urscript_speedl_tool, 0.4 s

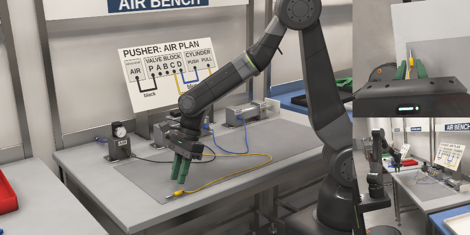R -20 526 1073, -29 94 -19, -55 0 84, 26. Base. Camera 583, -1 30 95, 100 5 0

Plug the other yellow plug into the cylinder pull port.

speedl(in_tool([-0.013, -0.002, 0.027, 0.00, 0.00, 0.00]), a=5)
rq_move(196)
set_base([0.000, 0.000, 0.000])
